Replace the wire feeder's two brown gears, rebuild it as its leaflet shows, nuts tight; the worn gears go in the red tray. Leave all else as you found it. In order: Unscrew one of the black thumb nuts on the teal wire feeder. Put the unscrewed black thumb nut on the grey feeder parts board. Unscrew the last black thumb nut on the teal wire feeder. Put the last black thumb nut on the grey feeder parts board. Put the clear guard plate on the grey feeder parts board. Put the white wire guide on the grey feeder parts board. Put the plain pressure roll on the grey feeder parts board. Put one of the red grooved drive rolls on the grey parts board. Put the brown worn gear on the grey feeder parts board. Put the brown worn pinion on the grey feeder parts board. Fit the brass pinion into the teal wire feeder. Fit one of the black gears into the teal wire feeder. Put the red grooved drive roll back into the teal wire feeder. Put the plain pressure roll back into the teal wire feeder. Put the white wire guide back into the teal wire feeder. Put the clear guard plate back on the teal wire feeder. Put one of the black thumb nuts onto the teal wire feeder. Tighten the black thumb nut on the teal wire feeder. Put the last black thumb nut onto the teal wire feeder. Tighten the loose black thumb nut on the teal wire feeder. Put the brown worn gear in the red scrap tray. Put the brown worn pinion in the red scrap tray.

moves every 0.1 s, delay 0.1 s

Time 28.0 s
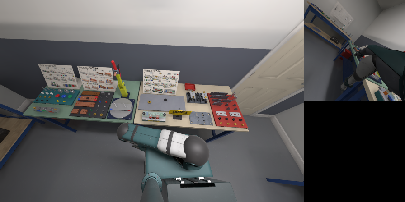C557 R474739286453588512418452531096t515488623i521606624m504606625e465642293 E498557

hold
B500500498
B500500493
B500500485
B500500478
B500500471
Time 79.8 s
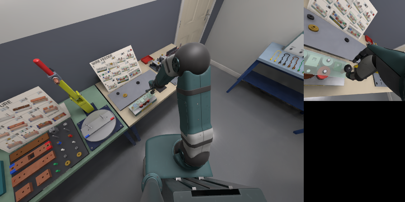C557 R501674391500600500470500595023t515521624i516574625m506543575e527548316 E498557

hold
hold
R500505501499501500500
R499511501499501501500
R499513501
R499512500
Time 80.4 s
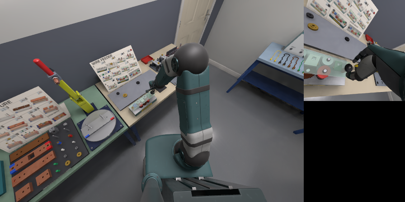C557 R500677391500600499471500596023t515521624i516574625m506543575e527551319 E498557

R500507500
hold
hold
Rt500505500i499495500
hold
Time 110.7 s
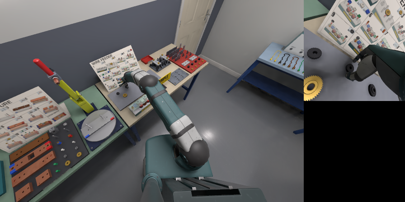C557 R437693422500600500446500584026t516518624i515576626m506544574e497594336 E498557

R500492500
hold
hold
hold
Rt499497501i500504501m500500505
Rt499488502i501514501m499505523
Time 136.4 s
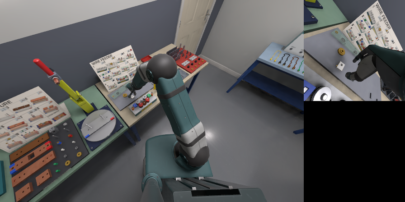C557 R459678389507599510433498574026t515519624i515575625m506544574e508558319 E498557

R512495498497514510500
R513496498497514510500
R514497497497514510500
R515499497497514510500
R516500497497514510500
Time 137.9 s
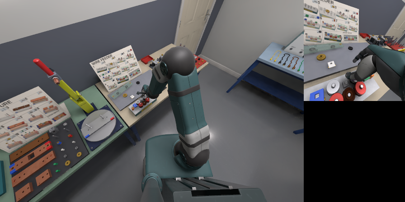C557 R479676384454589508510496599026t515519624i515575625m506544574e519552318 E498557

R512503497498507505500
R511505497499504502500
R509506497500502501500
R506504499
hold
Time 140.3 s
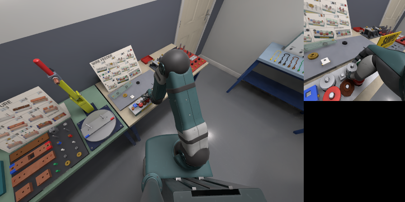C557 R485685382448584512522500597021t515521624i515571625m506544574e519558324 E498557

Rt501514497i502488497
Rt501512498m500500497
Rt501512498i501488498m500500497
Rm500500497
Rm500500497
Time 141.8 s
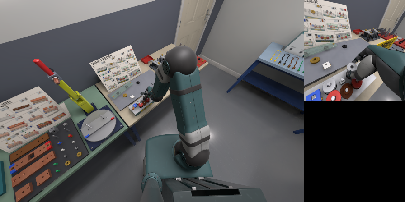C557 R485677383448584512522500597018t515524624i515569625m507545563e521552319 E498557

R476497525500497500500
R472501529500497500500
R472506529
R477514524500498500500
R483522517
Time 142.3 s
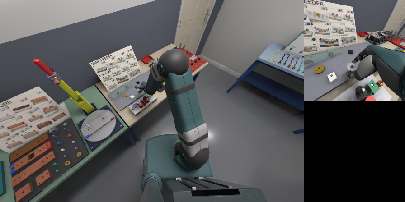C557 R470677397447584509517501598018t515524624i515569625m507545563e515560324 E498557

R490529511
R495533506
R498528502501500500500
R500520500
R501513499500500500500
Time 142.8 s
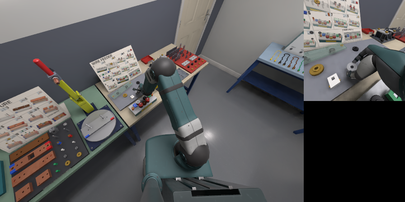C557 R466692401447584508516501599018t515524624i515569625m507545563e511570331 E498557

R501509499
R500504500
hold
hold
Rt500509498i501491498
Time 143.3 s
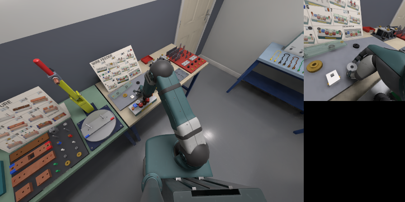C557 R466696401447584508516501599018t515524624i515569625m507545563e510574333 E498557

Rt500503499i500497499
Rt500499500i500501500
Rt500497500i500503500
Rt500495500i500505500
Rt500493500i500508500m500499505
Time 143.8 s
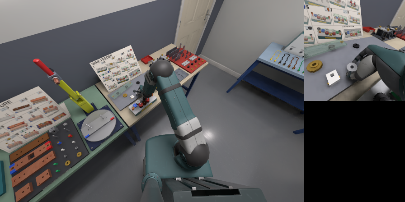C557 R466696401447584508516501599021t515522624i515571625m507545563e510574333 E498557

Rt500495500i500505500m500499506
Rt500498500m500500506
Rm500500506
Rm500500505
hold
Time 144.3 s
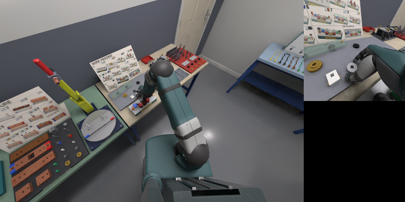C557 R466696401447584508516501599029t515516624i515577625m507544570e510574333 E498557

Rm500500502
hold
R500499500
R500495500
R501489500
R501479500
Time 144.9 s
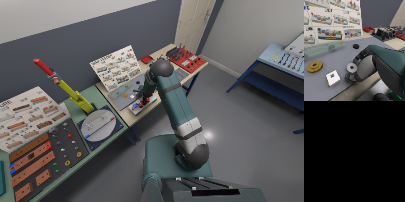C557 R466694401447584508516501599029t515516624i515577625m507544574e510573333 E498557

R502471499t500501500i500499500
R505469494t501505500i501495500m500500499
R509470490500500499500t500501500i500499500m499500500
R512477487500496495500t501505499i501494499
R513485485500492490500t500499500i500501500m500500501
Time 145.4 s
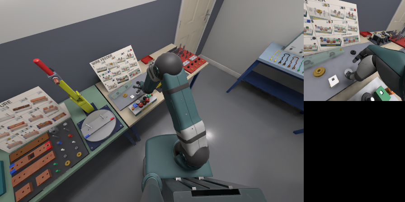C557 R470678397450586508514499599024t515519624i515574625m506544574e515559324 E498557

R515491482500489487500
R518494480500489487500
R520497478500489487500
R521499477500488487500
R519500478500487487500
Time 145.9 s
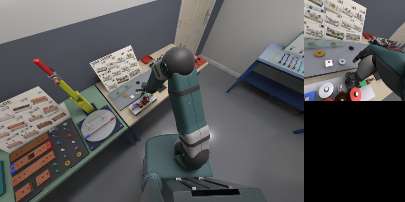C557 R480676387469595501495498600026t515518624i515575625m506544574e519552318 E498557

R517501480500487487500
R515501483500488489500
R513502485500490491500
R510505488
R507506492
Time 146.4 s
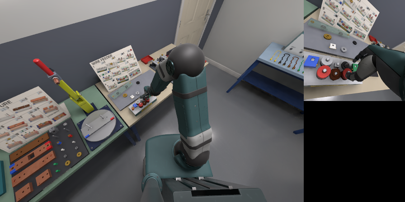C557 R489677377490599497474500597026t515518624i515575625m506544574e523548313 E498557

R504504497
R501501500500500500500
R500500500
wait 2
R500503500
R501507500
R501511500
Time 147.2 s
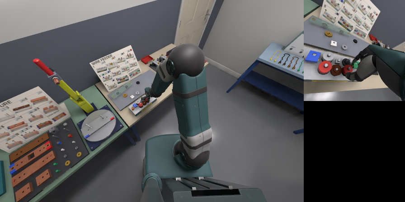C557 R490679376490599497474500597026t515518624i515575625m506544574e522548314 E498557

R500513500
R500511500
R500507500
R500504500
hold
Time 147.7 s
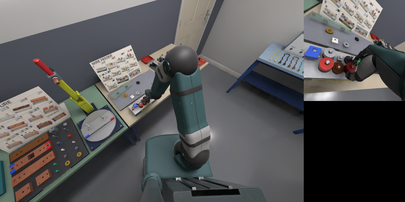C557 R491684376490599497474500597026t515518624i515575625m506544574e521551318 E498557

hold
Rt500505500i500495500
hold
Ri500495500
Rt500504500i500495500
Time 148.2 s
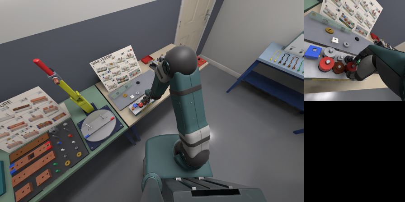C557 R491685376490599497474500597020t515522624i515571626m506544574e521552318 E498557

Rt500501500i500498500
Rt500505499i500493498m500500498
Rt501510498i501488497m500500497
Rt501512497i502487497m500500497
Rt501513497i502487497m500500497
Rm500500497
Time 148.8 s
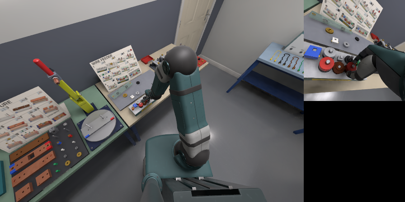C557 R491685376490599497474500597018t516524624i516569625m506544571e521552318 E498557

Rm500500497
Rm500500497
hold
R500499500m500500497
R500495500
R500491500m500500497
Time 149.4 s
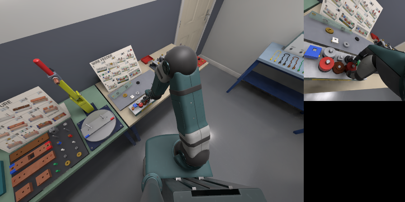C557 R491685376490599497474500597018t516524624i516569625m506544566e521551317 E498557

R501489500
R501488500
R500487500m500501499
R500487501
R498489505
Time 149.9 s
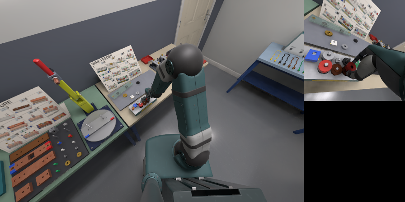C557 R491678376490599497474500597018t516524624i516569625m506544563e523547313 E498557

R496492512
R492494523
R489496533500501500500
R487498541
R485500545
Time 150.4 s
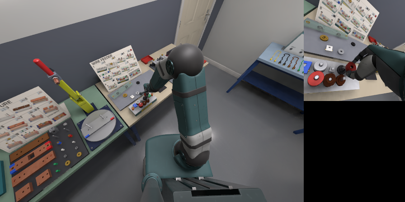C557 R487675385490599497475501597018t516524624i516569625m506545563e522549315 E498557

R486503544500501500500
R487508540
R490516532
R493524523
R496530514
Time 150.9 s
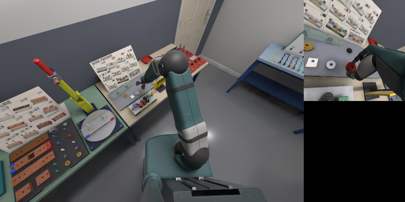C557 R480679407490599496476502597018t516524624i516569625m506545563e518561327 E498557

R499533507
R500527502
R500518500
R500512499
R501508500
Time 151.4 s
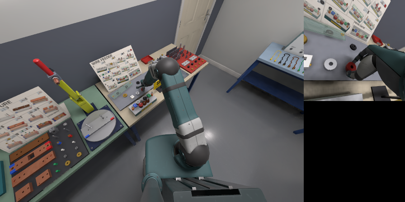C557 R479694411490599497476501597018t516524624i516569625m506545563e515573335 E498557

R501504500
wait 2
R500501500
Rt500509498i501490498
Rt500503499i500497499
Rt500499500i500501500
Rt500497500i500503500
Rt500495500i500505500
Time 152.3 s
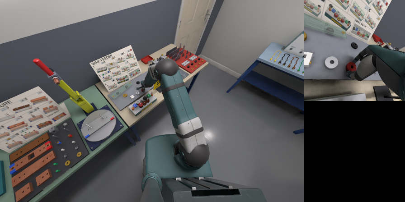C557 R479696411490599497476501597020t516522624i515571625m506545563e515574336 E498557

Rt500493500i500507500m500499505
Rt500496500i500505500m500498507
Rm500498507
Rm500500506
hold
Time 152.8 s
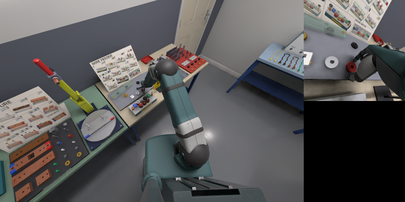C557 R479696411490599497476501597028t515517624i515577625m506543570e515574336 E498557

Rm500501503
hold
hold
R500494500
R500489500
R500487500
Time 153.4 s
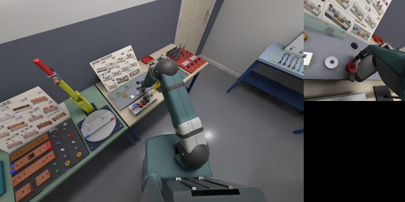C557 R479695411490599497476501597029t515516624i515577625m506544574e515573335 E498557

R500488500
R501493500
hold
R500499500
hold
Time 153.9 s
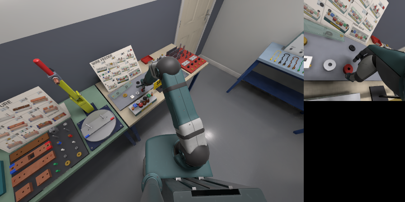C557 R479690411490599497476501597029t515516624i515577625m506544574e516570334 E498557

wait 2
Rt500499501i500501501
Rt500493501i500508501
Rt500483501i500518500
Rt500476499i500524498
Rt500479498i500519498
Ri500510498
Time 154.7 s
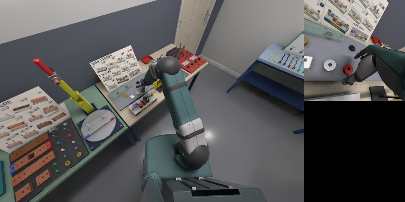C557 R479690411490599497476501597060t515496625i515600625m506544574e516570334 E498557

hold
hold
hold
R500495500
R501489499
R502481496
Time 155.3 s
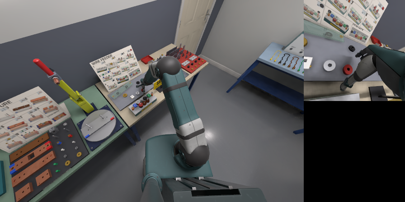C557 R479688411490599497476501597071t515488623i515605624m506544574e516569332 E498557

R503475492t500505501i500495501
R505474484500499500500t500511501i500488501
R508479477500498499500t500514501i500487501
R511486468500497498500t500512497i500491498
R513492460500496498500t500511491i500491489
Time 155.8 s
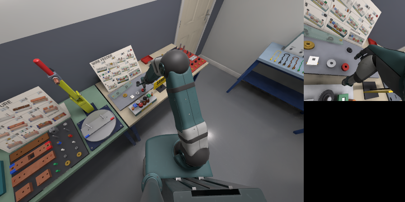C557 R482677403491600498474500597051t515501624i515591626m506544574e519559325 E498557

R515497456501496498500t500513483i500489482
R515500456500496497500i501490485
R513502460500496497500t501511490i502491492
R510504468500497498500t501510496i501491498
R506506479499498499500t500501499i500499499
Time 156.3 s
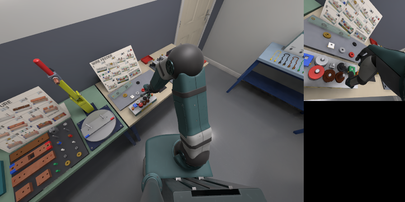C557 R490676379495600499467499594022t517521607i517573608m506544574e523548313 E498557

R503506488499499499500t500502500i500496500
R501504495
Rt500503500
Rt500502500i500499500
Rt500502499i500498499m500500499
Rt501503500i500498500m499500500
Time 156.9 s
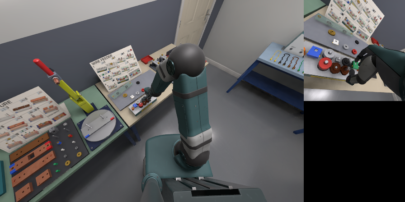C557 R491678376496600498466501594018t516524607i517569608m506544574e523548313 E498557

Rt501500500i500499500
Rt500503499i500496499m500500499
Rt500501500i500499500m501500500
Rt500503499i501496499m500500499
Rt500500501i500499500m500500501
Rt500500501i500501501
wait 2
R501504500
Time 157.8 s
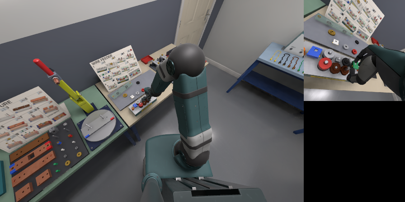C557 R491678376496600498466501594013t517527607i518566608m506544574e523548313 E498557

R501510501501500500500
R500516501
R499520500
R500522500
R500520500
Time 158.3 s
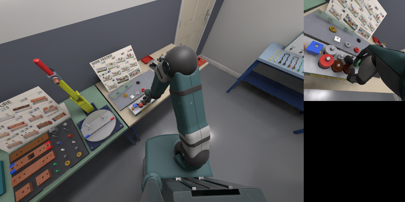C557 R491686376496600499466500594013t517527607i518566608m506544574e521552318 E498557

R500515500
R500509500
R500504499
R500503499
hold
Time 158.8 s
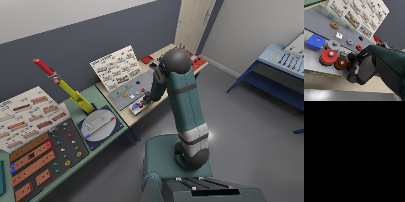C557 R491691376496600499466499594013t517527607i518566608m506544574e519556323 E498557

Rt500505500i500495500
hold
Ri501495500
Ri501494500
Rt500499499i500498499
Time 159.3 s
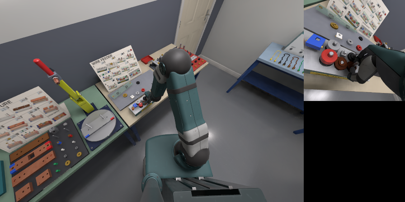C557 R491691376496600500465499594007t517530607i518562608m506543574e519556323 E498557

R500503499t501503497i501495497m500500498
Rt501502498i501497498m500500497
Rt501505498i501496498m500500497
Ri501494498m500500497
Rt500505497m500500497
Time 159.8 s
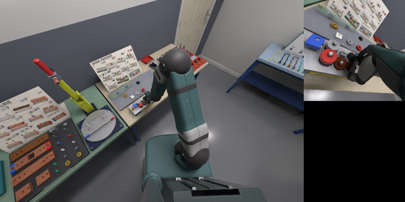C557 R491691376496600500465499594007t518530607i518561608m506544571e519556323 E498557

Rt500506497i501493497m500500497
hold
Ri501492496m500500497
Rt500507496i501491496m500500497
R500499499
R500495499t501508496i502490496m500500498
R500490500
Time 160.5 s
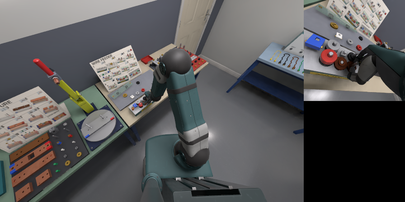C557 R491691376496600499466500594007t518530607i518562608m506544566e519556322 E498557

R500486499t501510495i502489494m500501498
R500486499
R500486499
R500486499
R500486500
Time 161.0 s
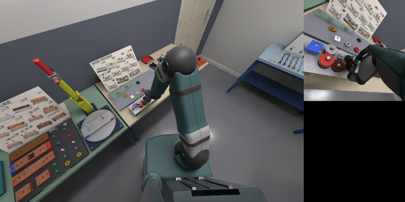C557 R491684376496600499466500594008t518531607i518561609m506545564e521550316 E498557

R500487500
R500488502
R500490511500501500500
R501493523500502500500
R502496535500503500500
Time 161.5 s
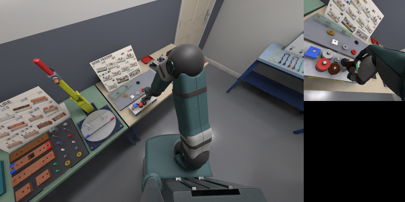C557 R491678378496600499466500594008t518531607i518561609m506545564e523548314 E498557

R502498545500504500500
R502499550500504500500
R502499552500504500500
R503499553500504500500
R503500554501504500500
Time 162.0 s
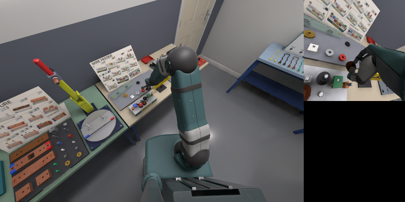C557 R492677402496600498473501596008t518531607i518561609m506545564e523556323 E498557

R503500554501503500500
R503500553501503500500
R503499553501503500500
R503500553501503500500
R502505549
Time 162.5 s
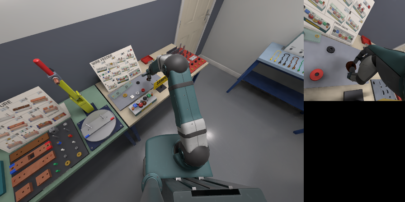C557 R493677434496600498479501598008t518531607i518561609m506545564e523575339 E498557

R502510543501502500500
R502519533
R501527524502501501500
R500532514
R500533506
